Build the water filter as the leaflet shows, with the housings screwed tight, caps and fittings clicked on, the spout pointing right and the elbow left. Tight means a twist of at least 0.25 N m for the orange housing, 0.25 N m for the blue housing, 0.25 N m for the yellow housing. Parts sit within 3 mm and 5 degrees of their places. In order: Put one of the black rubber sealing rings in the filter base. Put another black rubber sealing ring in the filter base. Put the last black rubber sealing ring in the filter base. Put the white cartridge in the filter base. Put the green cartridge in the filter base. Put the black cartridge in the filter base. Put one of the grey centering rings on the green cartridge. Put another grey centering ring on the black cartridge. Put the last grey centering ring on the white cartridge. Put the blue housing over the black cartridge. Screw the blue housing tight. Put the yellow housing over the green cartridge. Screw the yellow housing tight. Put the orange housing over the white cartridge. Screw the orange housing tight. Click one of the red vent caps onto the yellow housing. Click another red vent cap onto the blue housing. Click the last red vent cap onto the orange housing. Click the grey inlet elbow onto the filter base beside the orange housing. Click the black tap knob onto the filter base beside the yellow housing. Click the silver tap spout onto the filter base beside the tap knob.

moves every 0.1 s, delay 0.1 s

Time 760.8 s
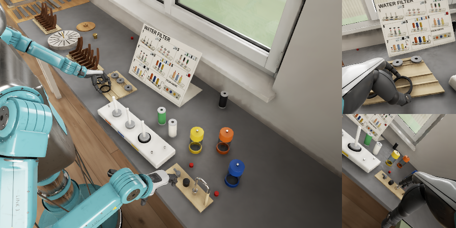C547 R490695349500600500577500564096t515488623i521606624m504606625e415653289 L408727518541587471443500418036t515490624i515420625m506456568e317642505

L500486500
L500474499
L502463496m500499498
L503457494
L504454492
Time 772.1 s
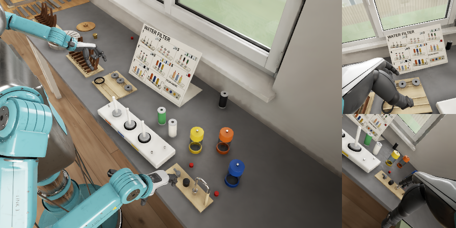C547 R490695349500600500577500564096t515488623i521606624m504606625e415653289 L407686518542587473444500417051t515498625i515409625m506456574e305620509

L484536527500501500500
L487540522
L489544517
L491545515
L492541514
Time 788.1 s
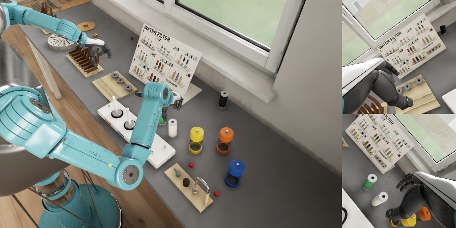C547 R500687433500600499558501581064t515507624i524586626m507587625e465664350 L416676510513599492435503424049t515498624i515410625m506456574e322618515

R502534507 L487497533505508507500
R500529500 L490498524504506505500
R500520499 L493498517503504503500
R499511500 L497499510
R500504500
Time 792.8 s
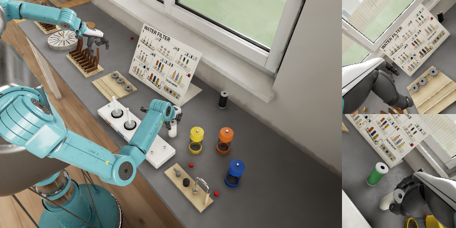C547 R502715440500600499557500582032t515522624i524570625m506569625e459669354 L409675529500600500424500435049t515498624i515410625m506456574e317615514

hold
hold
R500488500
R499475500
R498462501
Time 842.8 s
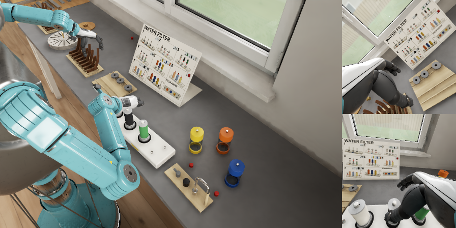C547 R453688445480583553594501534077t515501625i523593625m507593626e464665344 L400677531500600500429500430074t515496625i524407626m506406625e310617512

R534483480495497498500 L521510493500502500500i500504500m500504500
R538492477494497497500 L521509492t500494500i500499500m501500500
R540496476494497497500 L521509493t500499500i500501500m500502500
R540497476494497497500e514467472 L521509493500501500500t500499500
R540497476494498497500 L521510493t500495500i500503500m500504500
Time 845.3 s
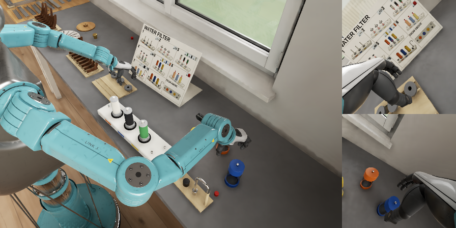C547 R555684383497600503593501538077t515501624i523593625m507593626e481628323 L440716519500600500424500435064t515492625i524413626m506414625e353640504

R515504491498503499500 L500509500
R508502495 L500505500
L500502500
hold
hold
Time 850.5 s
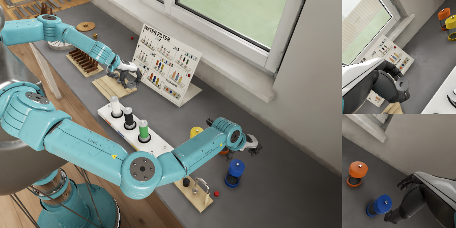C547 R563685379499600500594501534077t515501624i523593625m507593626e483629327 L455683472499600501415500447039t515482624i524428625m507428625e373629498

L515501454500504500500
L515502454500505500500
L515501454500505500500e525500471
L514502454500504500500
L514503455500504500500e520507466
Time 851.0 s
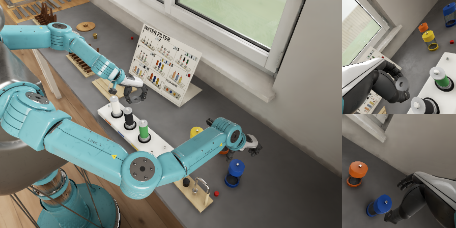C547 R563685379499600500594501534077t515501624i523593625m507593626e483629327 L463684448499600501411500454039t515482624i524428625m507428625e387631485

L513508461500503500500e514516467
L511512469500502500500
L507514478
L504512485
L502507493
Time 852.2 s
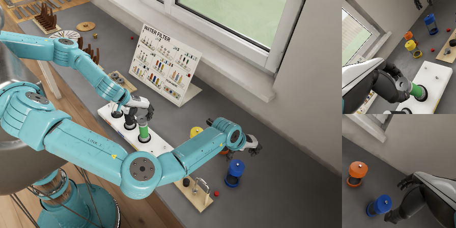C547 R563685379499600500594501534077t515501624i523593625m507593626e483629327 L470691427499600502409500458039t515482624i524428625m507428625e395637467

L501504501
L501504501e497508497
L500503500
L500503500
L500504500
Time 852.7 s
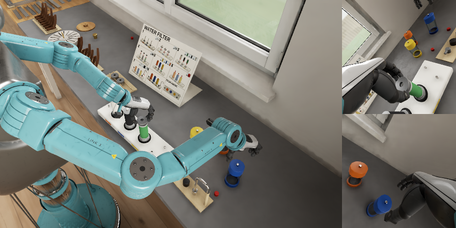C547 R563685379499600500594501534077t515501624i523593625m507593626e483629327 L470692428499600502409500458039t515482624i524428625m507428625e394640466

L500504500
L500504500
L500504500
L500504500
L500503500
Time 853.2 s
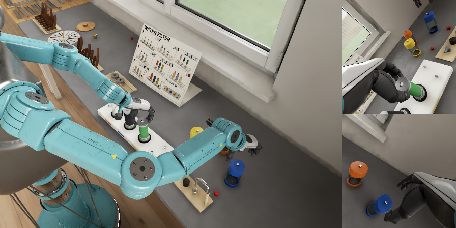C547 R563685379499600500594501534077t515501624i523593625m507593626e483629327 L470695428499600502409500458039t515482624i524428625m507428625e393641465

L500503500
L500502500
L500502500
L500500500t501491499i500503500m499505499
hold
hold
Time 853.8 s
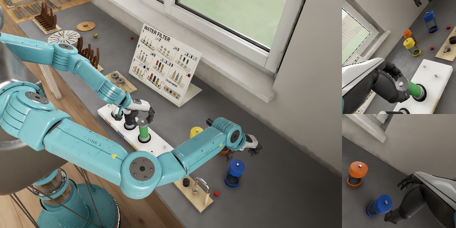C547 R563685379499600500594501534077t515501624i523593625m507593626e483629327 L470696428499600502409500458039t515482624i524428625m506428625e393641465

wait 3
Lt500495499i500502499m500503499
Lt500499500i500501500m500501500
Lt500501500i500499500m500499500
Lt500501500i500498500m500498500
Lt500502500i500497500m500497500
Lt500503500i500497500m500497500
Lt500507500i500491500m500492500
Lt500509500i500489500m500490500
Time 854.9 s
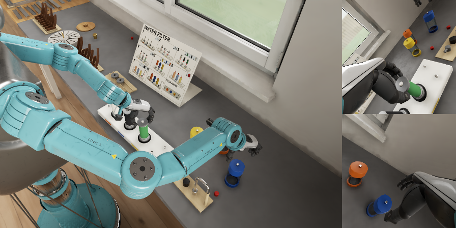C547 R563685379499600500594501534077t515501624i523593625m507593626e483629327 L470696428499600502409500458046t515485624i524424626m506424626e393642465

Lt500506500
Lm501496500
hold
hold
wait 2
L500489500t500501500m500498500
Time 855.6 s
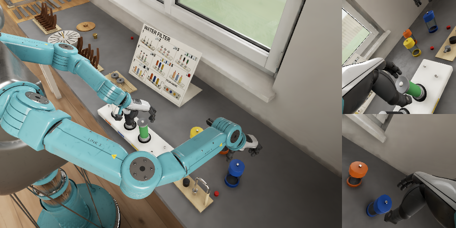C547 R563685379499600500594501534077t515501624i523593625m507593626e483629327 L470696428499600502409500458063t515492624i524414626m507415626e393642465

L499477502
L496470511
L492471521500498500500
L487482533500497500500
L484495539500497501500e482497533
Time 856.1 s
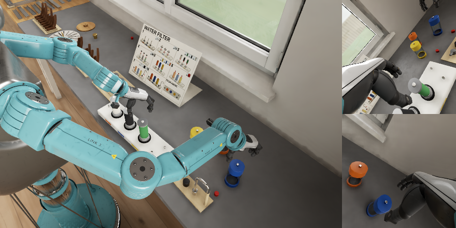C547 R563685379499600500594501534077t515501624i523593625m507593626e483629327 L469685432500600502410500457064t515493624i524414626m507413626e392638471

L483502543500497501500
L483503543500497500500
L482502542500496500500
L481502542500496500500
L482502543500497500500e472497527
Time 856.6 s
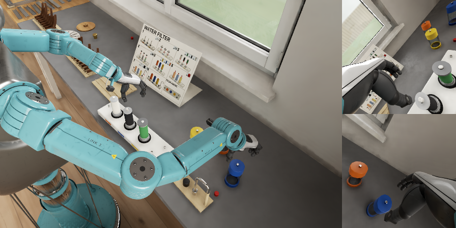C547 R563685379499600500594501534077t515501624i523593625m507593626e483629327 L459684456499600502413500451064t515493624i524414626m507413626e381638487

L482503544500497500500
L483503544500496500500
L483503543499496501500
L483502543499497500500e472494519
L482502542500497500500
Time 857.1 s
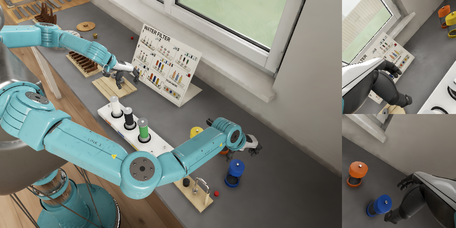C547 R563685379499600500594501534077t515501624i523593625m507593626e483629327 L449685479499600501416500446064t515493624i524414626m507413626e365637500

L482502543500497500500
L481502543500496500500
L481502544500496500500
L482502543500496500500
L483505543500497500500e477493508
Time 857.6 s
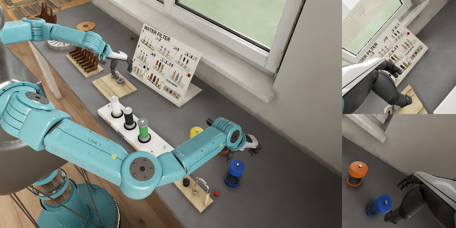C547 R563685379499600500594501534077t515501624i523593625m507593626e483629327 L439686502500600500420500440064t515493624i524414626m507413626e350635507

L484508543500497500500
L485514541500497500500
L485521538500497500500
L488529533
L490535527500499500500
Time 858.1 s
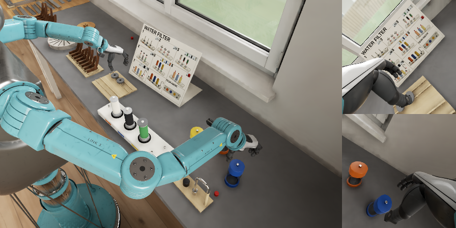C547 R563685379499600500594501534077t515501624i523593625m507593626e483629327 L431694523499600500423499436064t515493624i524414626m507413626e340634510

L493540520e500512495
L495541516
L496539512
L497534510
L498526508
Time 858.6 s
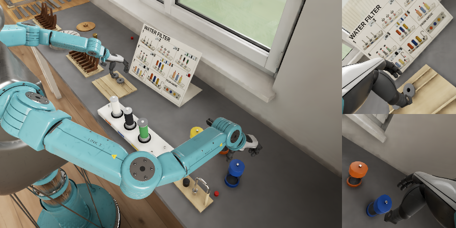C547 R563685379499600500594501534077t515501624i523593625m507593626e483629327 L428714532499600500423499436064t515493624i524414626m507413626e341640507

L498519505
L499509503
L499503501
L500500500
hold
hold
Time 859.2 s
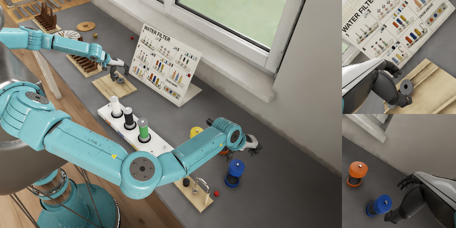C547 R563685379499600500594501534077t515501624i523593625m507593626e483629327 L427721534499600500423500436064t515493624i524414626m507413626e343644505

L500501500
L500503501
L500505501500499499500
L500506500
L500506500
L500506500
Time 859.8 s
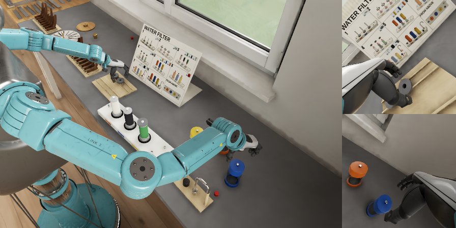C547 R563685379499600500594501534077t515501624i523593625m507593626e483629327 L427723535500600500424500435064t515493624i524414626m507413626e343645504

L500506500
L500506500
L500505501
L500504501
L500503500
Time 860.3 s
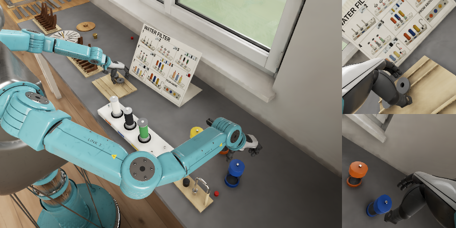C547 R563685379499600500594501534077t515501624i523593625m507593626e483629327 L427726535500600500424500435064t515493624i524414626m507413626e344646503

hold
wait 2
Lt500495500i500505500m500506500
Lt500489500i500511500m500511500
Lt500488500i500512500m500512500
Lt500489500i500512500m500513500
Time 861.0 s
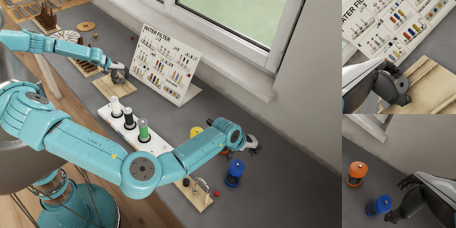C547 R563685379499600500594501534077t515501624i523593625m507593626e483629327 L427726535500600500424500435059t515491625i524417626m507416626e345647503

Lt500490500i500512500m500512500
Lt500501500i499501500m500501500
Lt501496499i499500499m500501498
Lt501491498i499501499m499502498
Lt501493499m500502499
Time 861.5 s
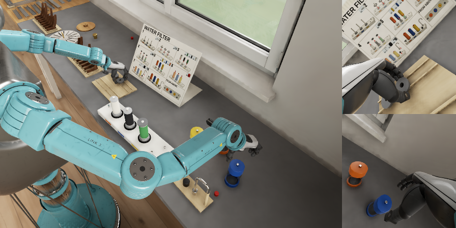C547 R563685379499600500594501534077t515501624i523593625m507593626e483629327 L427726535500600500424500435040t515483625i524428626m507427626e345647503

Lt500493499i500504499m500504499
hold
hold
L500488500e497492505
L501476500
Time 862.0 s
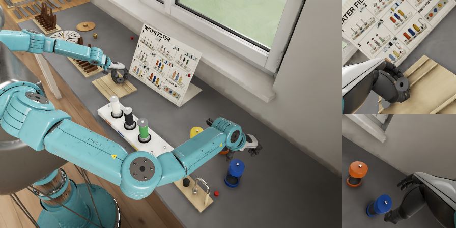C547 R563685379499600500594501534077t515501624i523593625m507593626e483629327 L427726535500600500424500435039t515482624i524428625m507427625e344647503

L501464497
L502458493
L502455492
L503454491t501492499i499504500m500505499e492479511
L503455488t501491499i499505500
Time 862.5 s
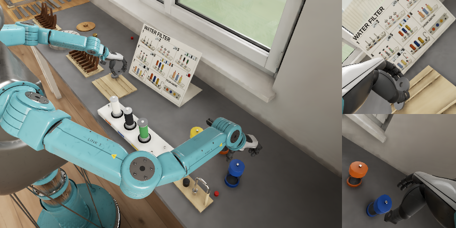C547 R563685379499600500594501534077t515501624i523593625m507593626e483629327 L428708533501600500424501435039t515482624i524428625m507427625e339639508

L504458484t501490499
L507462477500501500500
L509468470500502500500
L510478463499503500500
L512486458499503500500t500492499e514497499
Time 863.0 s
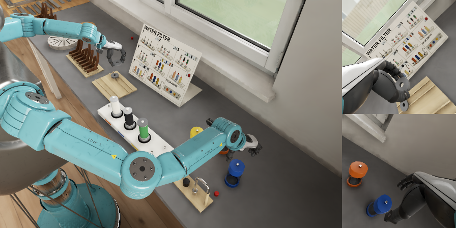C547 R563685379499600500594501534077t515501624i523593625m507593626e483629327 L431687522501600501423501436038t515481625i524429626m507428625e338631511

L513494456499503500500t500493499i500503499m500504499
L513498456500503500500
L513501455500503501500
L513501455499503501500
L513501455499503500500
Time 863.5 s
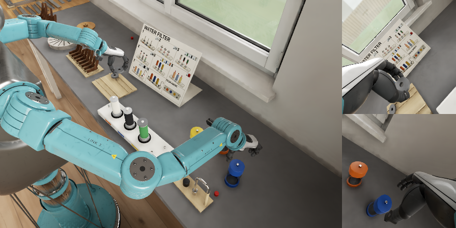C547 R563685379499600500594501534077t515501624i523593625m507593626e483629327 L437683499501600500420501440038t515482625i524429625m507428625e347633509

L512501455499503500500e525505489
L512501455500503500500
L513501456500503500500
L512502455499503500500
L512501455499503499500
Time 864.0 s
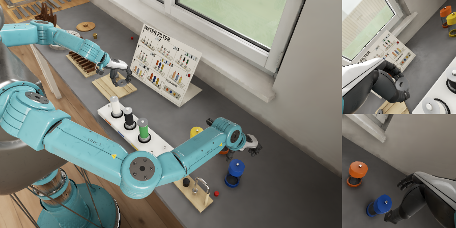C547 R563685379499600500594501534077t515501624i523593625m507593626e483629327 L443684478501600499417500444038t515482625i524429625m507428625e361637502

L512501456500503499500e527505481
L512503457500503500500
L511508462500503500500
L509513468
L506514478
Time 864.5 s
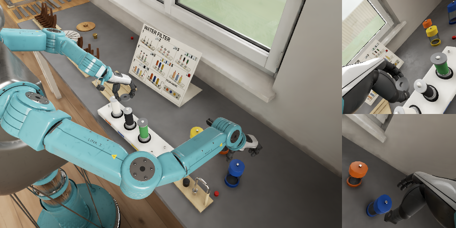C547 R563686379499600500594501534077t515501624i523593625m507593626e483629327 L450686453501600499414500449038t515482625i524429625m507428625e375640492

L504512486
L502508493
hold
hold
hold
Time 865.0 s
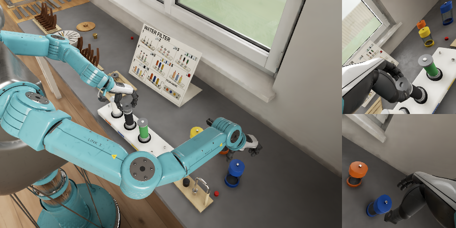C547 R563685379499600500594501534077t515501624i523593625m507593626e483629327 L452691446501600499414500450038t515482625i524429625m507428625e378644486

hold
L500501500
L499502500
L499503500
L499504500
L500504500
L500503500
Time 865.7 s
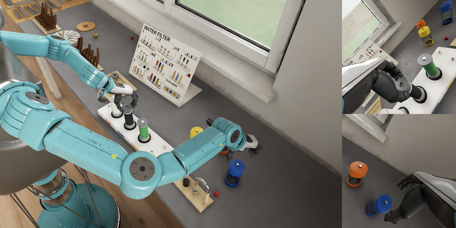C547 R563685379499600500594501534077t515501624i523593625m507593626e483629327 L452692446501600498414500450038t515482625i524429625m507428625e377644486

L500503500
L500504500
L500504500
L500503500
L500503500
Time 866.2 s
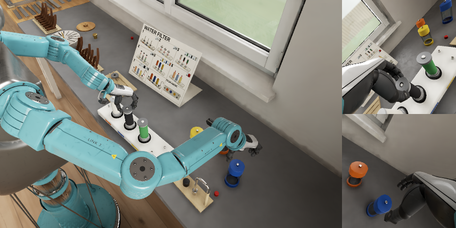C547 R563685379499600500594501534077t515501624i523593625m507593626e483629327 L452694446501600499414500450038t515482625i524429625m507428625e377645486

L500503501e501498501
L500503500
L501503500
hold
L500501500
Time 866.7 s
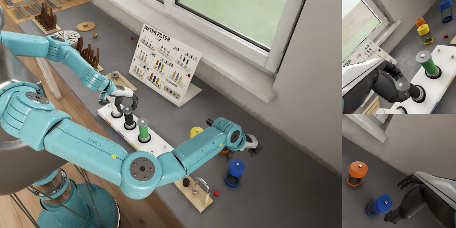C547 R563686379499600500594501534077t515501624i523593625m507593626e483629327 L452695446501600498414500450038t515482625i524429625m507428625e377645486

L500500500t502491498i499504499m499504499
hold
hold
Lt501492499
hold
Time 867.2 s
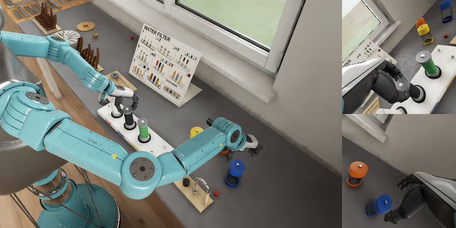C547 R563685379499600500594501534077t515501624i523593625m507593626e483629327 L452695446501600499414500450038t516481624i524429625m506428625e377645486

hold
Lt500495500i500503500m500503500
Lt500499500i500501500m500501500
Lt500501500i500499500m500499500
Lt500501500i500498500m500498500
Lt500502500i500497500m500497500
Lt500502500i500497500m500497500
Lt500507500i500491500m500492500
Lt500508500i500489500m500490500
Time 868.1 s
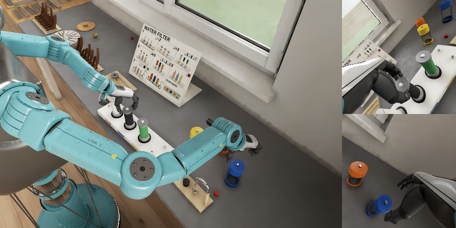C547 R563685379499600500594501534077t515501624i523593625m507593626e483629327 L452695446501600499414500450045t515485624i524425625m506424626e377645486

Lt500506500
hold
hold
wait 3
L500489500t500501500i500499500m500499500
L499477502
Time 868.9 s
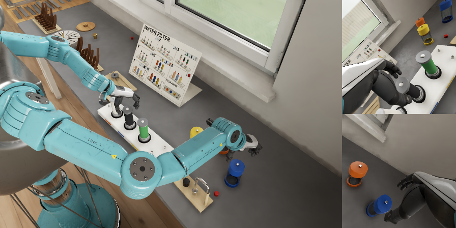C547 R563685379499600500594501534077t515501624i523593625m507593626e483629327 L452695446501600498414500450062t515492624i524415625m506415626e377645486

L496471511500499500500
L493473522
L489483534500498501500
L486495540500498501500e475491525
L484501543500498500500
